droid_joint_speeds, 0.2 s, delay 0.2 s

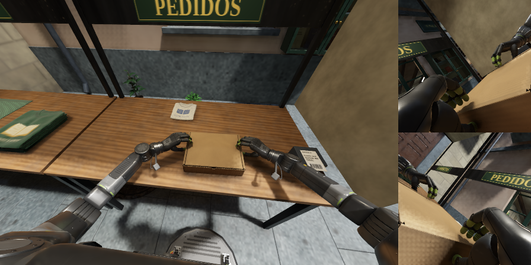R joints 38 46 -62 73 -9 38 62, 524 -162 892, 37 64 -67, 35 57 74, 39, tips 15 19 124, 21 74 126, 4 74 125, -12 74 122, -27 76 110. L joints 19 32 -28 81 124 -38 -91, 516 124 894, 41 -61 -67, -38 56 -74, 39, tips 15 -20 125, 21 -74 126, 4 -74 125, -12 -75 121, -27 -77 109. Torso joints 369. Base. Camera 74 9 1463, 69 8 -72, 11 -99 0

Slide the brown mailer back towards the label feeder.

[0.00, 0.00, 0.00, 0.00, 0.00, 0.00, 0.00, 0.74, 0.000, 0.000, 0.000, 0.000, 0.000, 0.000, 0.000, 0.000, 0.000, 0.000, 0.000, 0.000, 0.000, 0.000, 0.000, 0.00, 0.00, 0.00, 0.00, 0.00, 0.00, 0.00, 0.74, 0.000, 0.000, 0.000, 0.000, 0.000, 0.000, 0.000, 0.000, 0.000, 0.000, 0.000, 0.000, 0.000, 0.000, 0.000, 0.000, -0.010, -0.038, 0.00]
